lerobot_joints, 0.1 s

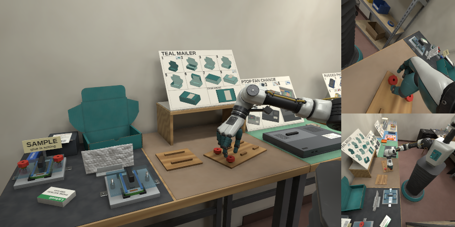R joints 6 55 107 87 -81 -52, 402 -356 51, 0 0 -100, 38 92 0, 26, tips 15 18 124, 15 76 125, 6 43 75, -10 40 67, -21 39 59. Torso joints 372. Base. Camera 220 437 427, 47 -84 -27, -87 -48 -1
{"j1.pos": 6.1, "j2.pos": 55.3, "j3.pos": 106.9, "j4.pos": 86.9, "j5.pos": -81.2, "j6.pos": -51.6, "grip.pos": 27, "thumb_x.pos": 15.0, "thumb_y.pos": 18.2, "thumb_z.pos": 124.1, "index_x.pos": 14.9, "index_y.pos": 75.6, "index_z.pos": 125.0, "middle_x.pos": 6.3, "middle_y.pos": 43.4, "middle_z.pos": 74.5, "ring_x.pos": -9.8, "ring_y.pos": 40.4, "ring_z.pos": 66.5, "little_x.pos": -20.8, "little_y.pos": 39.2, "little_z.pos": 59.4, "t1.pos": 372.2, "forward.pos": 0.0, "left.pos": 0.0, "turn_left.pos": 0.0}

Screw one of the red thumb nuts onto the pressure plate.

{"j1.pos": 5.9, "j2.pos": 52.7, "j3.pos": 104.9, "j4.pos": 84.6, "j5.pos": -81.7, "j6.pos": -53.7, "grip.pos": 27, "thumb_x.pos": 15.2, "thumb_y.pos": 17.9, "thumb_z.pos": 124.0, "index_x.pos": 14.7, "index_y.pos": 75.6, "index_z.pos": 125.0, "middle_x.pos": 6.5, "middle_y.pos": 43.1, "middle_z.pos": 73.9, "ring_x.pos": -9.9, "ring_y.pos": 40.4, "ring_z.pos": 66.7, "little_x.pos": -21.1, "little_y.pos": 39.3, "little_z.pos": 59.9, "t1.pos": 372.2, "forward.pos": 0.0, "left.pos": 0.0, "turn_left.pos": 0.0}
